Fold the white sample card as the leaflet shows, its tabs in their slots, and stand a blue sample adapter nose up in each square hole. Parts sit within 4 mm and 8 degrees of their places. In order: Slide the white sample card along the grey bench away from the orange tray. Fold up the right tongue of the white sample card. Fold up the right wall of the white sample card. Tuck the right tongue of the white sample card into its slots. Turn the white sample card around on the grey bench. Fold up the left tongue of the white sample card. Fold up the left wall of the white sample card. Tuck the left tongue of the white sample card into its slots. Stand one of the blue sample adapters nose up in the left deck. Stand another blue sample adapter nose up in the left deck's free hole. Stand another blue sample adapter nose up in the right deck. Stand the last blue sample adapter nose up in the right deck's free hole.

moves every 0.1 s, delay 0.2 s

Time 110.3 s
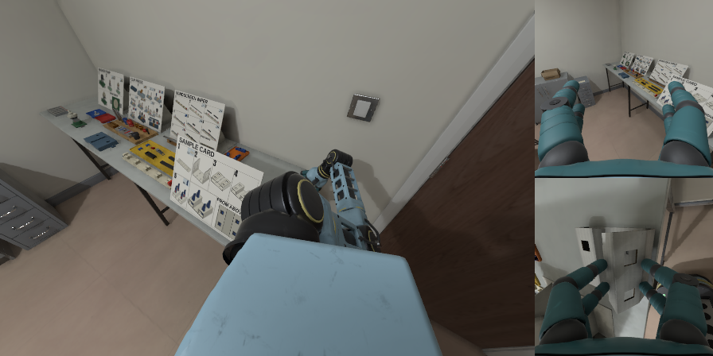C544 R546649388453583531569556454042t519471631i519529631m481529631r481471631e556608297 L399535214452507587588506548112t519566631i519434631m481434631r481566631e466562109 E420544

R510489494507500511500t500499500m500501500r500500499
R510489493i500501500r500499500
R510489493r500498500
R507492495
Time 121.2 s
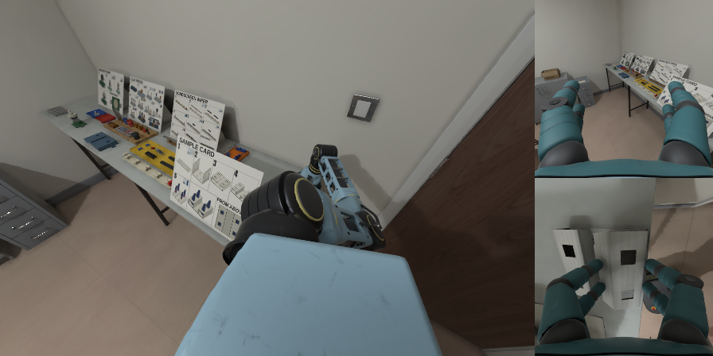C544 R545654389486598510582517446054t519465631i519535631m481535631r481465631e559603307 L399535214452507587588506548112t519566631i519434631m481434631r481566631e466562109 E420544

R498506501493500490500
R499504501495500493500
hold
R500501500499500498500
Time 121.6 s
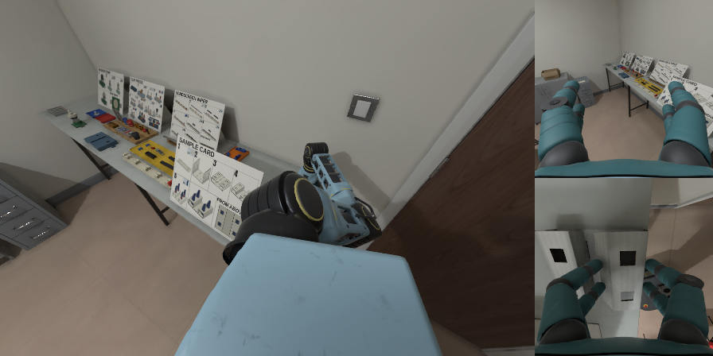C544 R545655389495600504583506445054t519465631i519535631m481535631r481465631e558602311 L399535214452507587588506548112t519566631i519434631m481434631r481566631e466562109 E420544

hold
hold
hold
Rt500505500i500493500m500492500r500508499
R500500500499500499500t500506500i500491499m500490499r500510498
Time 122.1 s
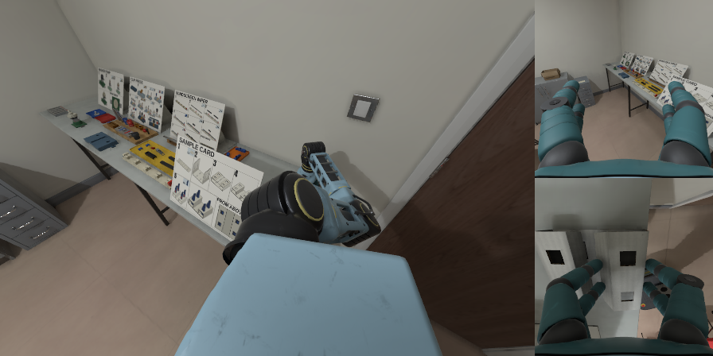C544 R545656389496600503583504445054t519465631i519535631m481535631r481464632e558601312 L399535214452507587588506548112t519566631i519434631m481434631r481566631e466562109 E420544

R501501499499500498500t500506500i500490499r500510498
R501501499499500498500t500507499i500490498m500490498r500510498
Rt500507499i500490499m500490498r500510498
Ri500490498m500489498r500511498
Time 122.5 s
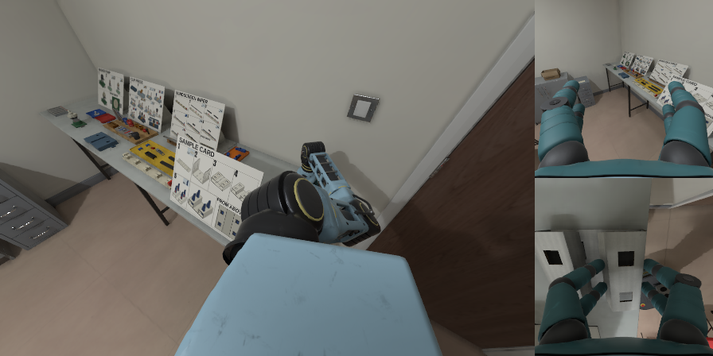C544 R545656389498600502583503445045t519469631i519530630m481530631r481469631e558601312 L399535214452507587588506548112t519566631i519434631m481434631r481566631e466562109 E420544

Rt500506499i500489498m500489498r500511498
Rt500504499i500494499m500493499r500507499
Rt500501500i500498500m500497500r500503500
Rt500499500i500500501m500499500r500501500
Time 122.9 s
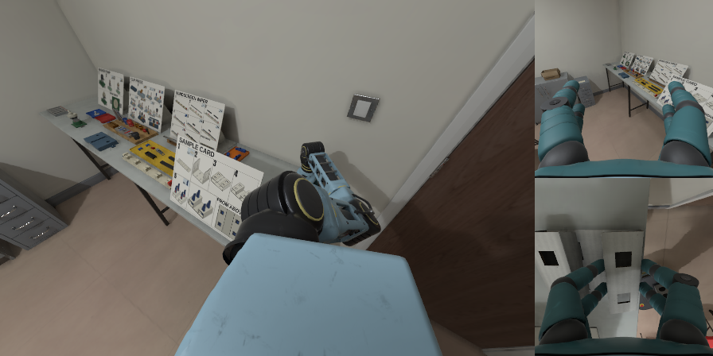C544 R545656389498600502583502445039t519472630i519527630m481527630r481472630e558601313 L399535214452507587588506548112t519566631i519434631m481434631r481566631e466562109 E420544

R500500500i500501500m500501500r500500501
R500500500499500498500i500499500m500499500r500501500
R500501500498500497500r500503500
R500501500497500495500
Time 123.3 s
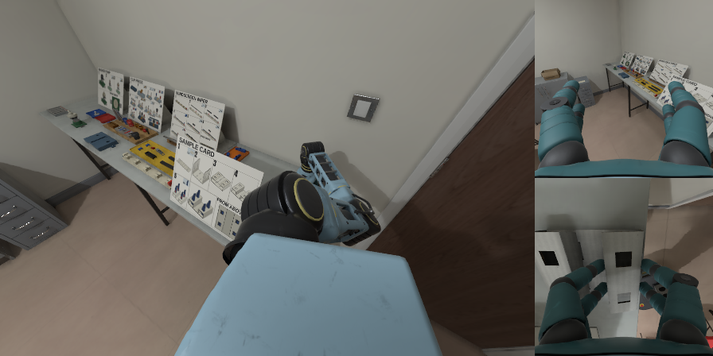C544 R545656389498600502583502445044t519470630i519530631m481530631r481470631e558601313 L399535214452507587588506548112t519566631i519434631m481434631r481566631e466562109 E420544

R500502500497500495500
R500501500
hold
R500500500499500499500
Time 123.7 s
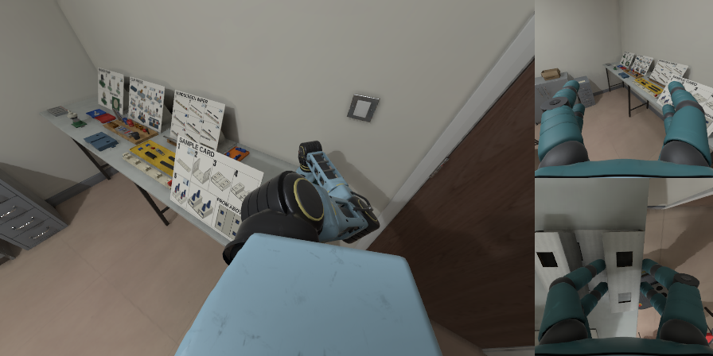C544 R545656389503600498583496445044t519469630i519530631m481530631r481469631e558600315 L399535214452507587588506548112t519566631i519434631m481434631r481566631e466562109 E420544

hold
hold
hold
R500501500499500498500t500502500i500497499m500497499
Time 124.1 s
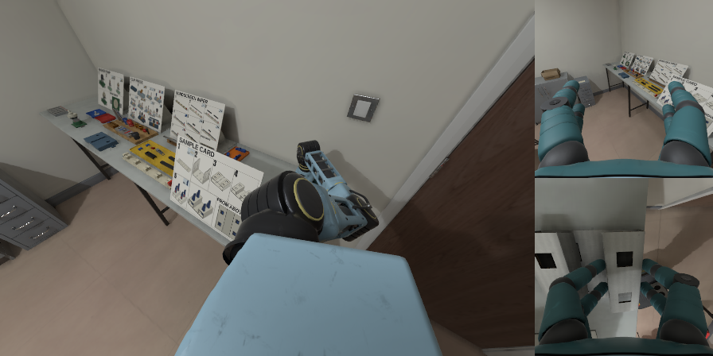C544 R545656389504600498583495445044t519469630i519530631m481530631r481469631e558600316 L399535214452507587588506548112t519566631i519434631m481434631r481566631e466562109 E420544

R500501500498500497500m500496499r500504499
R500501500498500497500i500496499
hold
hold
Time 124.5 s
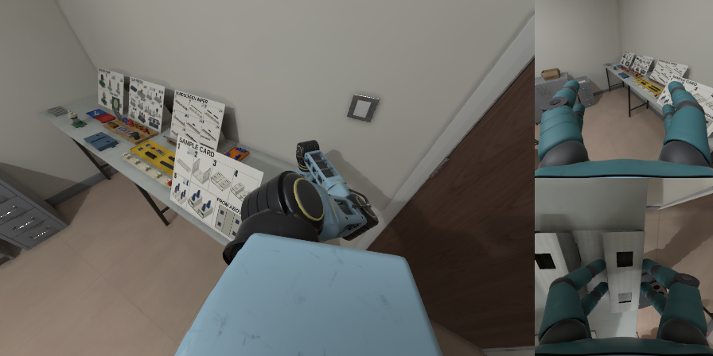C544 R545657389506600496583493445044t519470631i519530630m481530631r481470631e557600317 L399535214452507587588506548112t519566631i519434631m481434631r481566631e466562109 E420544

hold
Rt500504499i500495499m500494499r500506499
Rt500506499i500491498m500491498r500510498
Rt500507499i500490498m500490498r500511498
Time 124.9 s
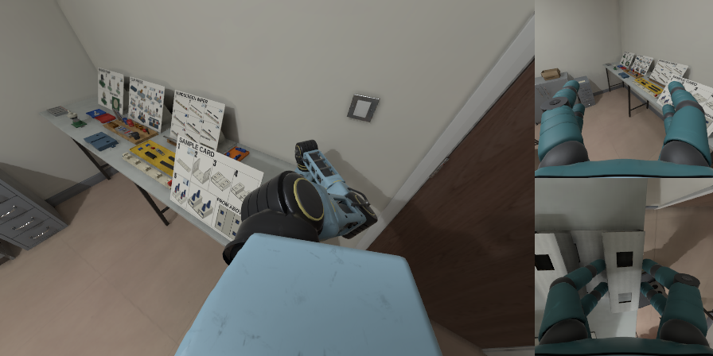C544 R545657389507600496583492445043t519470630i519530630m481530631r481470631e557600317 L399535214452507587588506548112t519566631i519434631m481434631r481566631e466562109 E420544

Rm500490498
hold
hold
hold
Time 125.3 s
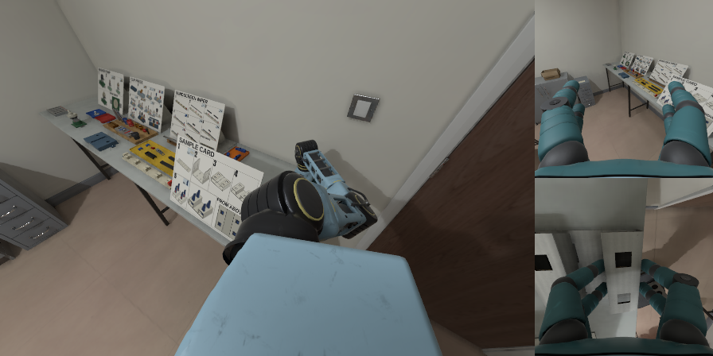C544 R545657389507600496583492445039t519472630i519527630m481527630r481473630e557600317 L399535214452507587588506548112t519566631i519434631m481434631r481566631e466562109 E420544

hold
Rt500503499i500494499m500493499r500506499
Rt500502499m500495499r500505499
Ri500495499r500504499
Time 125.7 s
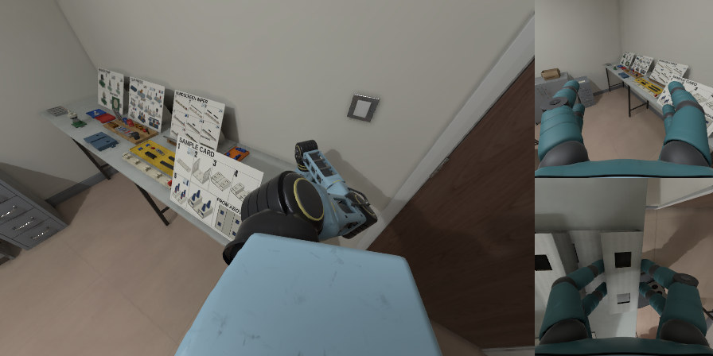C544 R545657389507600496583492445039t519472630i519527630m481527630r481473630e557600317 L399535214452507587588506548112t519566631i519434631m481434631r481566631e466562109 E420544

Rt500502500i500496500
Rt500502500m500496499r500503499
Ri500497500r500503500
Rt500502500m500497500
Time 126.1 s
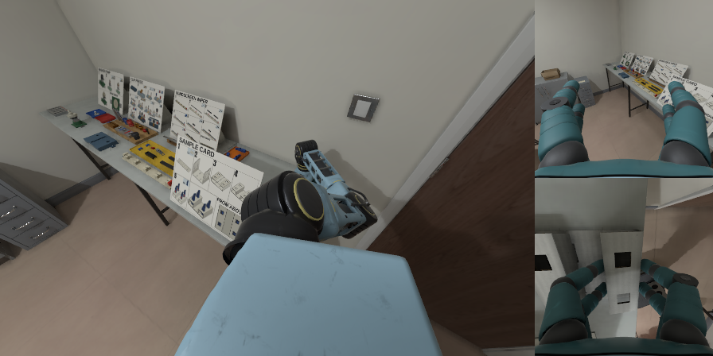C544 R545657389507600496583492445040t519472630i519528630m481527630r481472630e557600317 L399535214452507587588506548112t519566631i519434631m481434631r481566631e466562109 E420544

hold
Rt500502500i500497499
Rm500497499
Ri500498499r500503499
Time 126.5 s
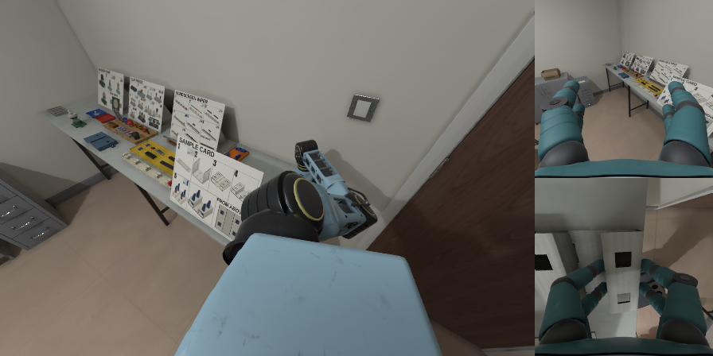C544 R545657389507600496583492445041t519471630i519528631m481528631r481471631e557600317 L399535214452507587588506548112t519566631i519434631m481434631r481566631e466562109 E420544

Rt500502499
Rt500501500r500503500
Rm500497500
hold
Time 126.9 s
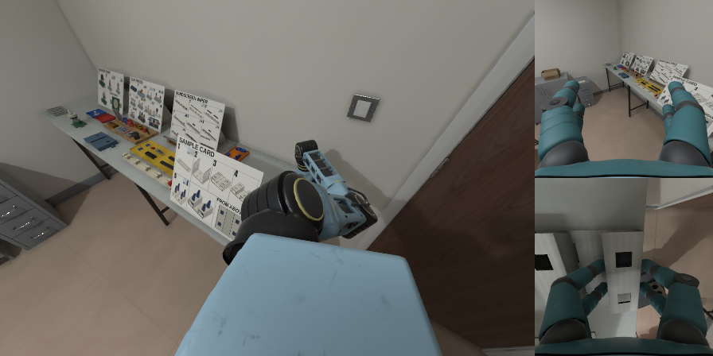C544 R545657389507600496583492445042t519471630i519529630m481529630r481471631e557600317 L399535214452507587588506548112t519566631i519434631m481434631r481566631e466562109 E420544

hold
hold
R500501499499500498500
R500501500498500497500
R500502500497500495500
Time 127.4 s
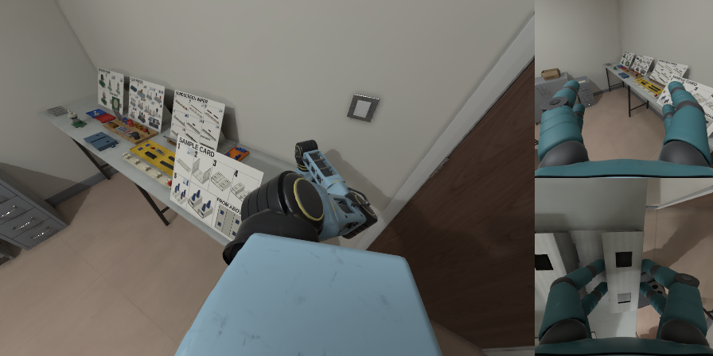C544 R545657389507600495583491445042t519470631i519529630m481529631r481470631e557600317 L399535214452507587588506548112t519566631i519434631m481434631r481566631e466562109 E420544

R500502500497500495500
R499502500496500495500
R499502500496500495500
Ri500497500
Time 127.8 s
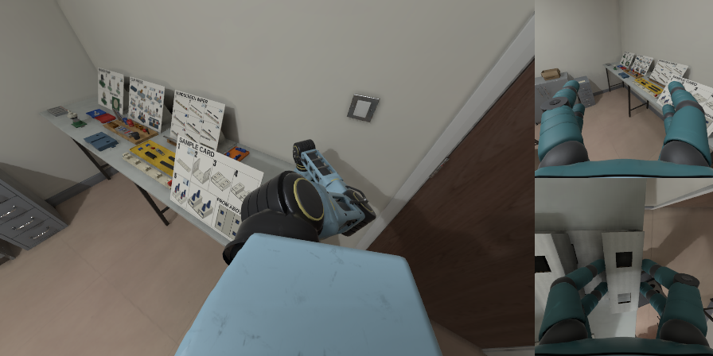C544 R545657389512599492582485445042t519470631i519529630m481529631r481470631e557599319 L399535214452507587588506548112t519566631i519434631m481434631r481566631e466562109 E420544

R500501500
hold
hold
R496500503
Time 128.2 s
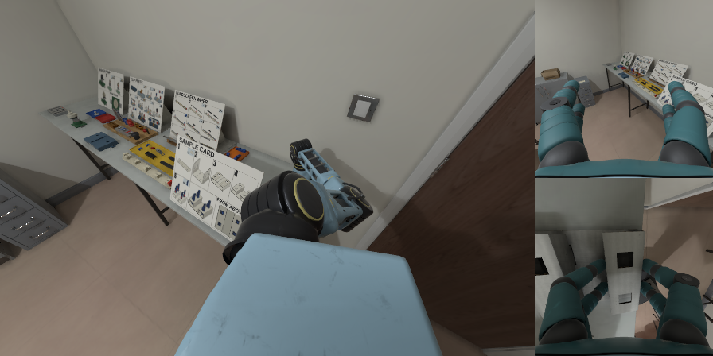C544 R545657389515598490582482446043t519470631i519529631m481529631r481470631e556598321 L399535214452507587588506548112t519566631i519434631m481434631r481566631e466562109 E420544

R492500507
R488500510500501500500
R487500511
R490500509
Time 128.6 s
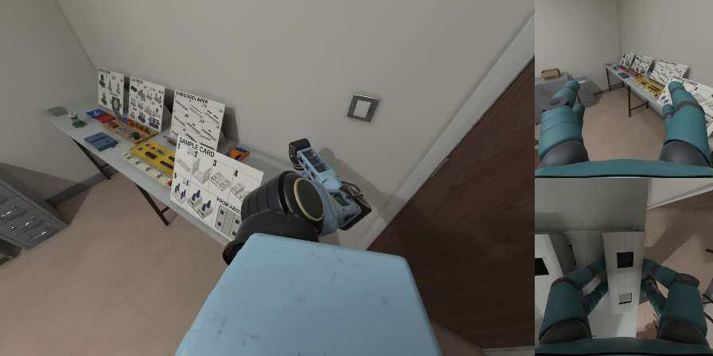C544 R543657391515598489582481445043t519470631i519530631m481529631r481470631e555598323 L399535214452507587588506548112t519566631i519434631m481434631r481566631e466562109 E420544

hold
hold
hold
hold
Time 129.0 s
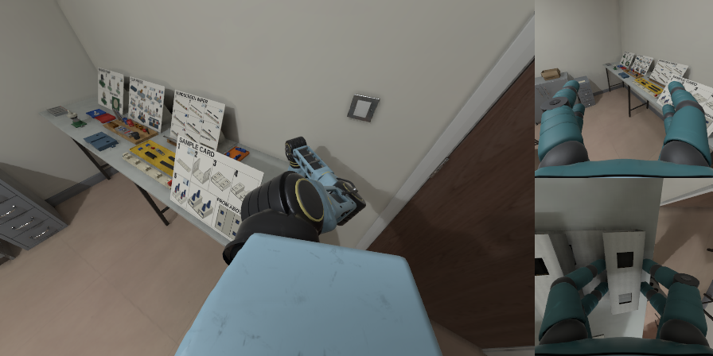C544 R541657393515598489581481445043t519470631i519530631m481529631r481471631e553598325 L399535214452507587588506548112t519566631i519434631m481434631r481566631e466562109 E420544

R500499499m500497499r500502499
R500496499t500501500i500499500m500499500r500501500
R501487499t500499500i500501500m500501500r500499500e501500499
R501477499t500497500i500504500m500504500r500497500
R501464499t500494500i500506500m500506500r500495500
R499456501t500492500i500508500m500508500r500492500
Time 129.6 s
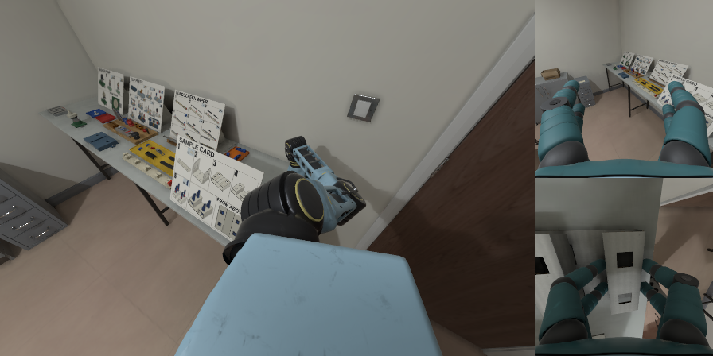C545 R541654393515598490581482445045t519469631i519531631m481530631r481469631e554598325 L399535214452507587588506548112t519566631i519434631m481434631r481566631e466562109 E420544

R492460511498501498500t500494500i500506500
R485470522497502496500r500496500
R480480532495502495500
R477485536495503494500e470473546
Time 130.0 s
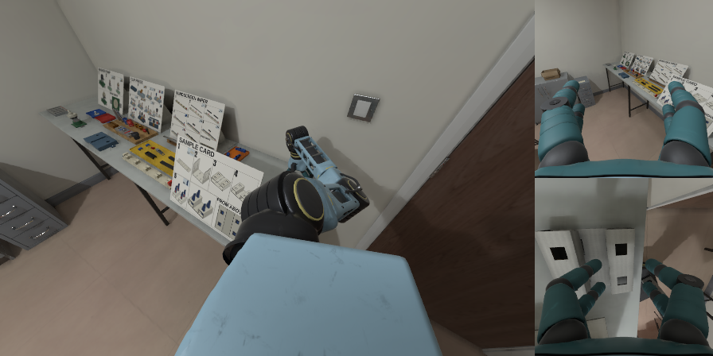C544 R539642395517598488581480445059t519462631i519537631m481537631r481462631e553594330 L399535214452507587588506548112t519566631i519434631m481434631r481566631e466562109 E420544

R476486537495503494500e465470546
R475486537496503494500
R475486536496502494500
R477485534497502494500
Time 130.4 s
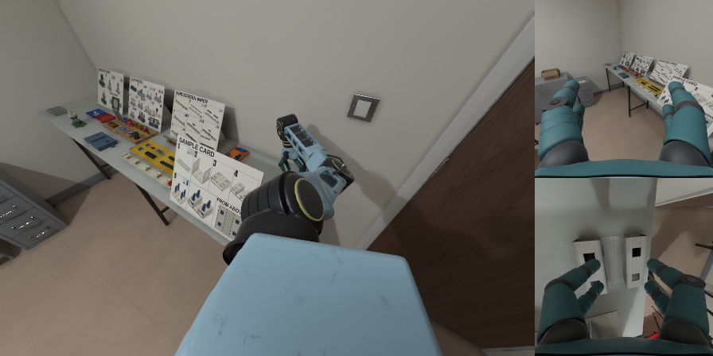C545 R533639405521596482578472444060t519462631i519538631m481538631r481462631e543585344 L399535214452507587588506548112t519566631i519434631m481434631r481566631e466562109 E420544

R485487526
R493490515500502497500
R498494506501501499500
hold
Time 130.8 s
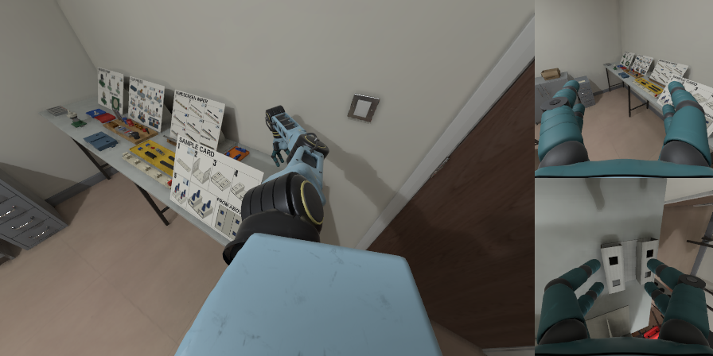C545 R526635415527594477575465444060t519462631i519538631m481538631r481462631e529576353 L399535214452508587588506548112t519566631i519434631m481434631r481566631e466562109 E420544

R501498500
hold
hold
R494512490502498502500t500506500i500494500m500494500r500506500
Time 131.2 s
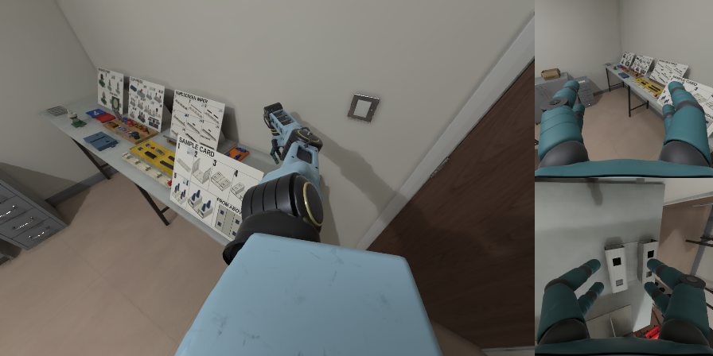C545 R526634416527594478574465443060t519462631i519538631m481538631r481462631e528575354 L399535214452507587588506548112t519566631i519434631m481434631r481566631e466562109 E420544

R488523480503496503500t500512500i500488500m500488500r500512500
R483532472504495504500t500512500i500488500m500488500r500512500
R483534471505495505500t500512500i500488500m500488500r500512500
R487533477t500512500i500488500m500488500r500512500
